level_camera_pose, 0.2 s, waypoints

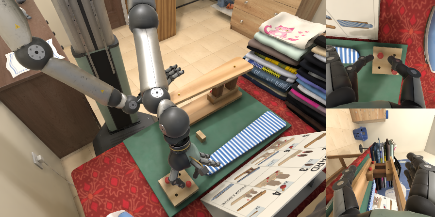R 23 609 660, 82 5 57, 4 -100 3, 119, tips 0 -69 145, 23 67 147, 0 67 147, -23 67 147. L 41 629 236, 17 95 -26, -83 0 -55, 33, tips 0 26 145, 23 -101 131, 0 -24 147, -23 -99 132. Camera 730, -5 76 64, 100 6 0
R506652415582505557504400503119t500500500i500500500m500500500r500500500 L510657309517595474417500445033t500500500i500500500m500500500r500500500

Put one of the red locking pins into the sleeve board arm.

R506652415582506556505400503119t500500499 L511657309517595474416500445033t500500499i500497497m500499500r500497497
